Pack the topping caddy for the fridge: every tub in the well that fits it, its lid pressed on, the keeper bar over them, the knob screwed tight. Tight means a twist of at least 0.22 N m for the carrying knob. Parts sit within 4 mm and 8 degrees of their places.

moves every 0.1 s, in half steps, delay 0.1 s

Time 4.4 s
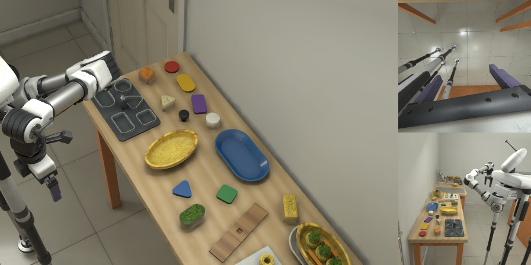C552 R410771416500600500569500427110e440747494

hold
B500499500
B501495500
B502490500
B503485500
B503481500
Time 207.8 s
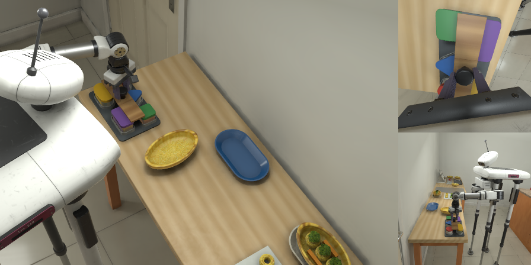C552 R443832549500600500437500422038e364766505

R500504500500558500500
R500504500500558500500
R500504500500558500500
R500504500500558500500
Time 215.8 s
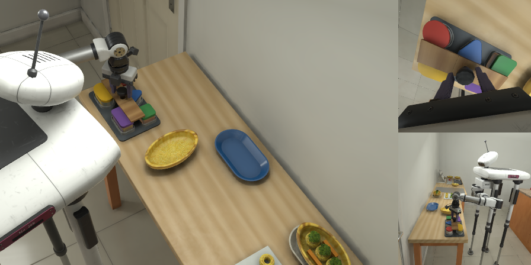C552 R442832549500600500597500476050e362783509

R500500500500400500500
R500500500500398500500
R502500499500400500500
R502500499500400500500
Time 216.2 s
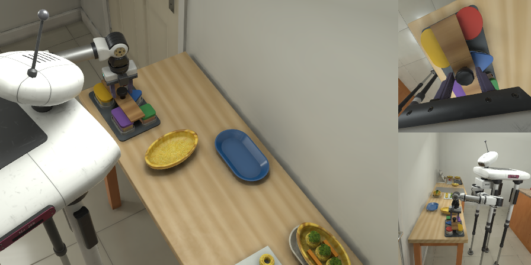C552 R442832549500600500587500550050e362779508

R499500498500400500500
R499498498500400500500
R500500500500400500500
R500500500502400499500
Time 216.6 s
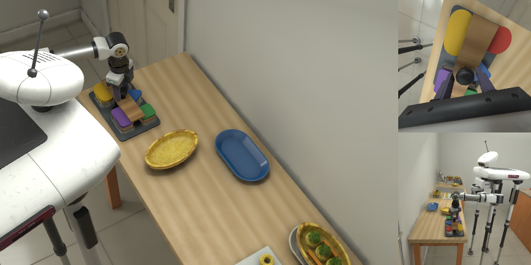C552 R443832548499600500529501596050e363773507

R500500500502400499500
R500498500500400500500
R500500500500400500500
R500500500500400500500
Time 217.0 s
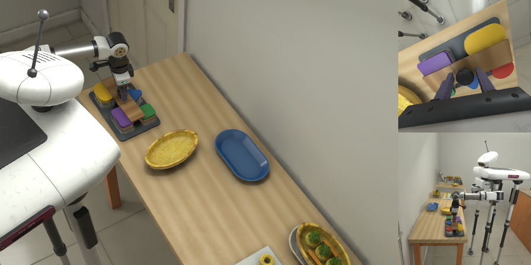C552 R443832548499600500455500589050e364767505

R500500500500400500500e499500498
R500500500502400499500e496508500
R500500500502400499500e498498496
R499498498500400500500e498506501
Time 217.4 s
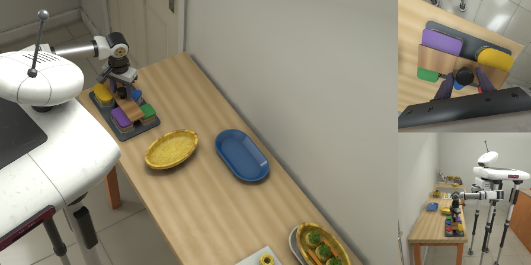C552 R443832549500600500406500533050e364765505

R499500498500400500500
R499502503500400500500e501492497
R498500501500398500500e498508501
R500500500500398500500
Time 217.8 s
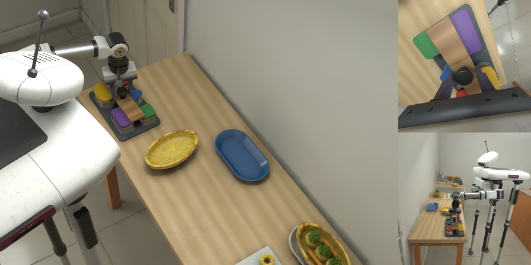C552 R442832549500600500409500459050e364764504

R500500500500400500500e502490499
R500500500500402500500e497508504
R500500500500404500500
R500500500500408500500e504486496
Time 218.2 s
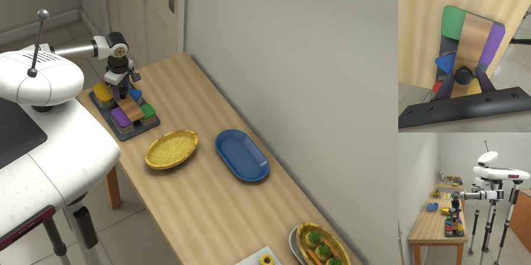C552 R442832549500600500462500408050e364765505

R500500500500424500500
R501500502500446500500
R501500502500470500500
hold
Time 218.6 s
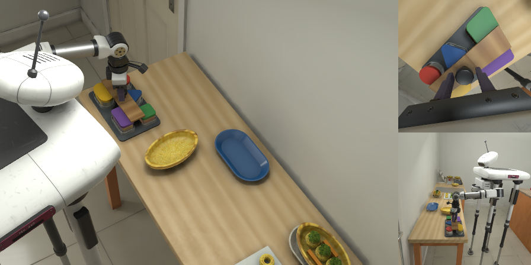C552 R442832549500600500511500401050e365762504

hold
R500500500500502500497
R500500500500500500497
hold
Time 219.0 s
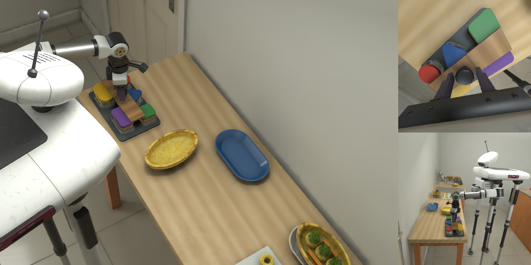C552 R442832549500600500513500401049e365761504

R500500500500500500497
hold
R500500500500500500497
hold
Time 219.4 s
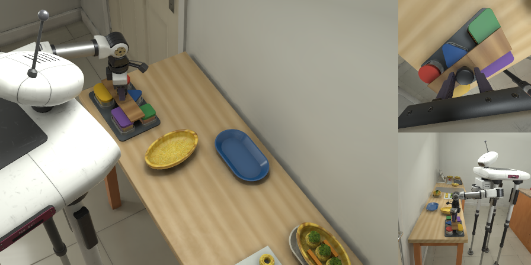C552 R442832549500600500513500401041e365761504

R500500500500500500497
hold
R500500500500500500497
hold
R500500500500500500497
R500500500500500500497
R500500500500500500497
R500500500500500500497
R500500500500500500497
R500500500500500500497
R500500500500502500497
R500500500500514500497
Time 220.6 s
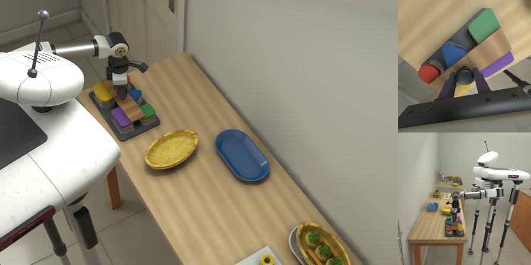C552 R442832549500600500513500401039e365761504

R500502500500528500497
R500502500500540500497
R500502500500546500500
R500502500500550500500
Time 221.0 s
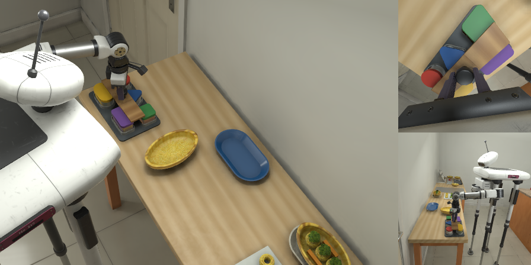C552 R442832549500600500494500400039e365763504

R500502500500552500500
R500504500500552500500
R499502498500550500500
R499502498500550500500
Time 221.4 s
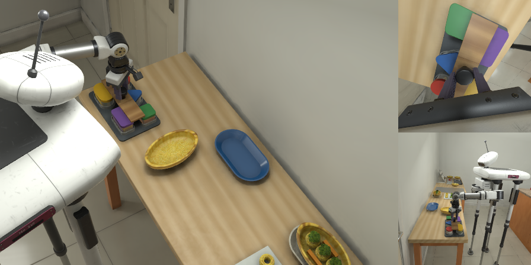C552 R442832549500600500457500410039e364766505

R499502498500550500500
R499502498500552500500
R499502498500552500500
R499502498500550500500
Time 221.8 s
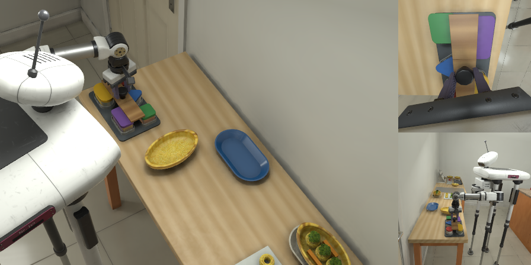C552 R442832549500600500426500432039e363769505

R499502498500550500500
R499502498500552500500
R499504498498552501500
R499502498498550501500
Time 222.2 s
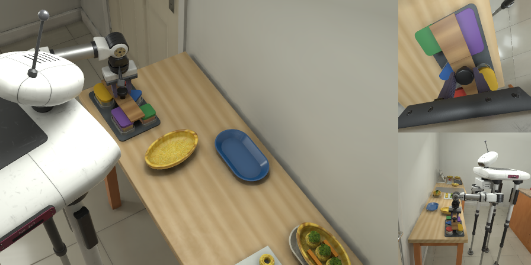C552 R443832549500600501406500465039e363772506

R499502498500550500500
R499502498500552500500
R499502498498552501500
R499502498498550501500
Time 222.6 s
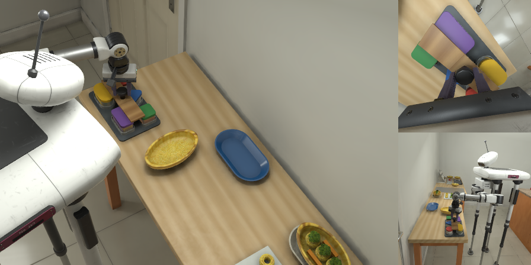C552 R443832549500600501400500503039e362774507

R499502498500550500500
R498502496500552500500
R498502496500552500500
R496502497498550501500
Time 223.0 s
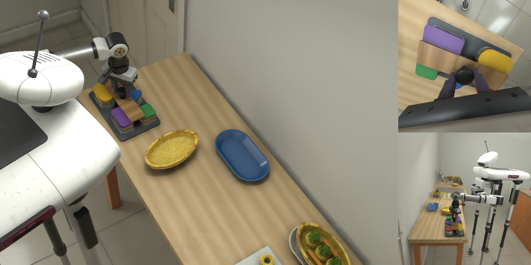C552 R443832549500600501408500540039e362777507

R496502497498550501500
R497502499498550501500
R497502499498552501500
R497504499500552500500
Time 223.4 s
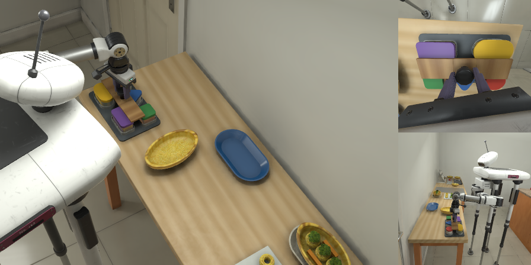C552 R443832549500600500430500571039e362779508

R497502499500550500500
R497502499499550503500
R497502499499550503500
R497502499500550500500
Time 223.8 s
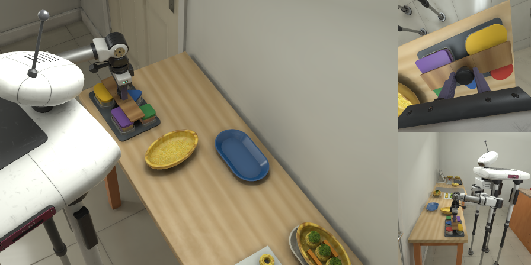C552 R443832549500600500462500593039e362781508

R497502499500552500500
R497502499500552500500
R497502499501550502500
R497502499501550502500
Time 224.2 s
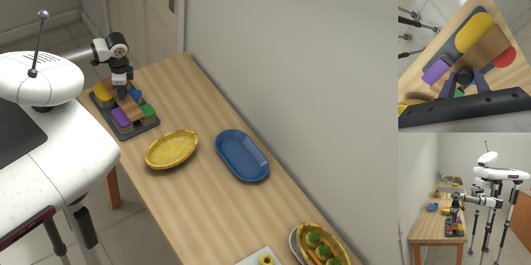C552 R443832549501600500500500600039e362784509

R497502499500550500500
R497504499498550501500
R497502499498550501500
R497502499500552500500
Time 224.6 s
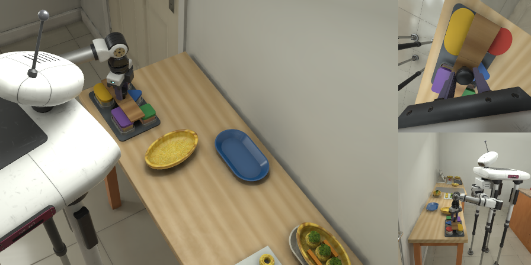C552 R443832549500600500537500593039e362786509

R497502499501552502500
R497502499501550502500
R498502501498550501500
R498502501498550501500
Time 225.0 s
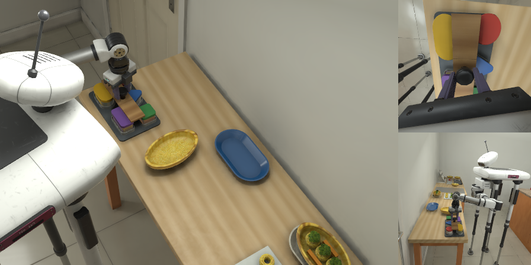C552 R443832548500600501570500572039e362787509

R498502501500550500500
R498502501501550502500
R498502501501552502500
R498502501500552500500
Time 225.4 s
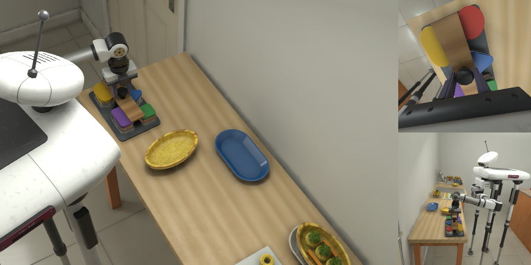C552 R443832548500600500591500541039e362789510

R498504501500550500500
R498502501500550500500
R498502501500550500500
R498502501500550500500
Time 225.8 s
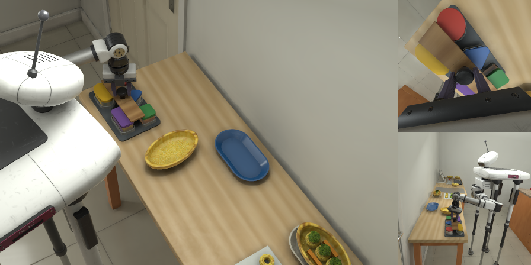C552 R443832548500600500600500503039e362791510

R498502501501550502500
R498502501501552502500
R498502501500552500500
R498502501500550500500
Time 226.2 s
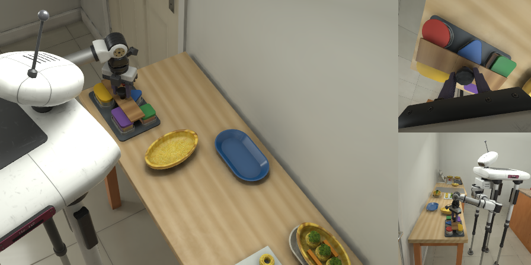C552 R443832549500600500594500465039e363792510

R498502501501548502500
R500502500501540502500
R500502500500530500500
R500502500500516500500
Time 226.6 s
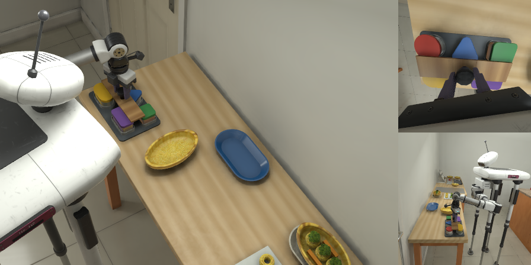C552 R442832549500600500576500435039e363793510

hold
R498502501500500500497
R500502500500500500497
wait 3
R500502500500500500497
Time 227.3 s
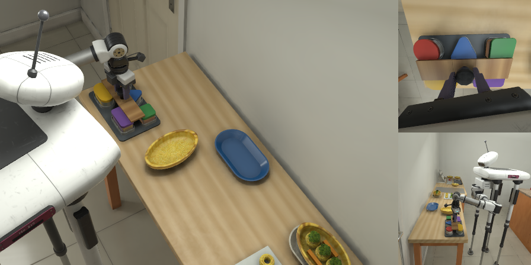C552 R442832549501600500571500429039e363794510

R500502500500498500497
hold
hold
R500500500500500500497e500490500
R500502500498500501511e500480500
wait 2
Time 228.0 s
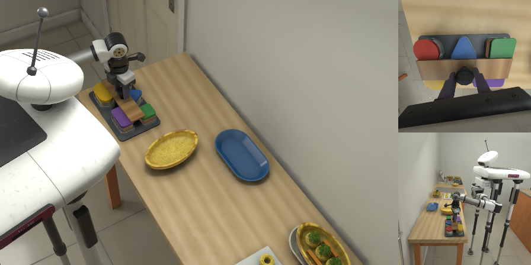C552 R442832549500600500571500429039e363791510

hold
R500498500500496500500
R502498499501478502500e497464495
R502500499501456502500e497450490
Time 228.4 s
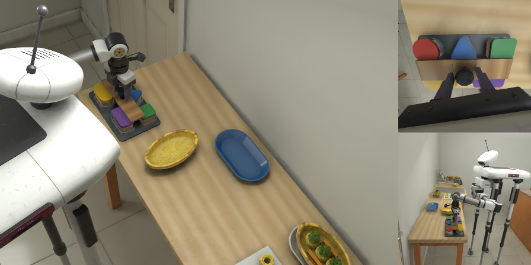C552 R442833549500600499572500430050e363791510

R500498500500432500500
R498496501501414497500
R498500501502406499500
R500502500500402500500
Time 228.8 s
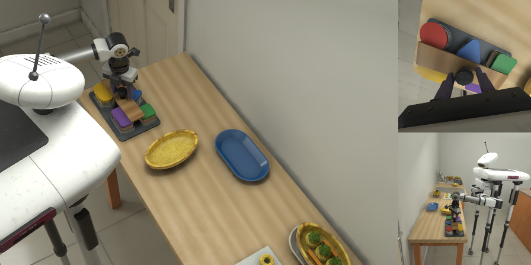C552 R443832549500600500596500471050e362783508

R503502501500400500500
R500500500500400500500
R498500501499400498500
R498500501499400498500
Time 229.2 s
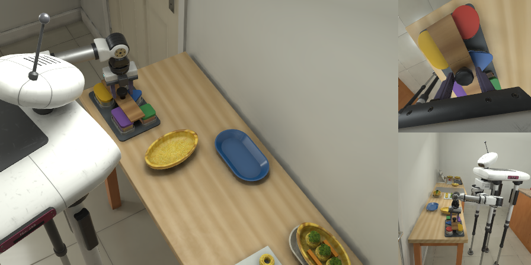C552 R443833549499600500590500544050e363778507

R500500500500400500500
R500500500500400500500e500484500
R500500500500400500500e498496501
R498500501500400500500
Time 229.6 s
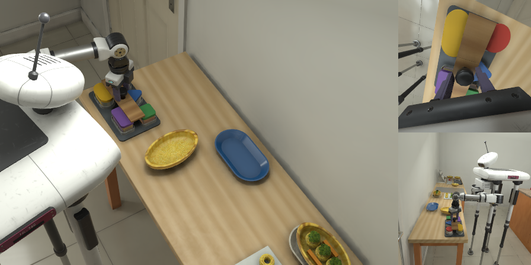C552 R443833549500600500534500594050e363773506

R500502500500400500500
R500498500500400500500
R500500500500400500500
R498500501500398500500
